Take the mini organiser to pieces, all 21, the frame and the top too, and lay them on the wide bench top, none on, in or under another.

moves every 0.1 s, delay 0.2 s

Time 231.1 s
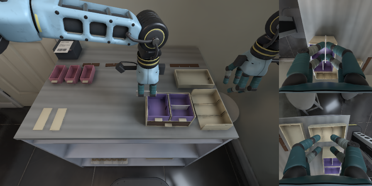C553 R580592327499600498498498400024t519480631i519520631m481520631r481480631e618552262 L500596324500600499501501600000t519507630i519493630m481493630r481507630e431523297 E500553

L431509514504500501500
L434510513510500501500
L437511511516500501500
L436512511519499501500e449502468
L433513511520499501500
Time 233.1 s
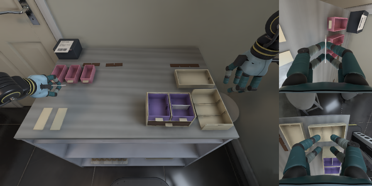C553 R580592327499600498498498400024t519480631i519520631m481520631r481480631e619552263 L402613346500573568499432573000t519507630i519494630m481494630r481506630e369555240 E500553

L484514503
L488517502
L490519502
L493520501
L494520501
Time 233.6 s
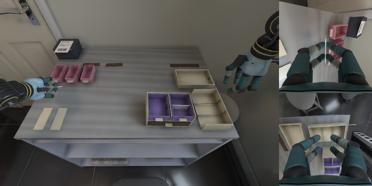C553 R580592327499600498498498400024t519480631i519520631m481520631r481480631e619552263 L396619347500572570499430572000t519507630i519494630m481494630r481506630e369556239 E500553

L496519501
L496516500
L498511500
hold
hold
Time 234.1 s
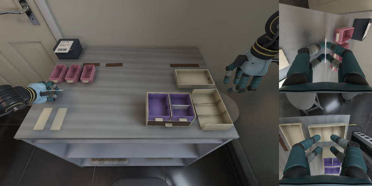C553 R580592327499600498498498400024t519480631i519520631m481520631r481480631e619552263 L394626348500572570499430572000t519507630i519494630m481494630r481506630e369555242 E500553

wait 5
L501499499
hold
hold
hold
L501497498t500493497i500513493m500514493r500487493
L501495496t500498499i500505498m500505498r500495498
L500494494501500500500t500501500i500499500m500499500r500501500
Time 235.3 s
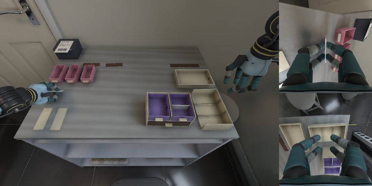C553 R580592327499600498498498400024t519480631i519520631m481520631r481480631e619552263 L394627348500572570499430572000t519507630i519494630m481494630r481506630e369555243 E500553

L500493493t500503500i500497500m500497500r500503500
L500493493t500505500i500495500m500495500r500505500
L500492493t500508500i500491500m500491500r500508500
L500492493t500507501
L500492492t500504501i500495500m500495500
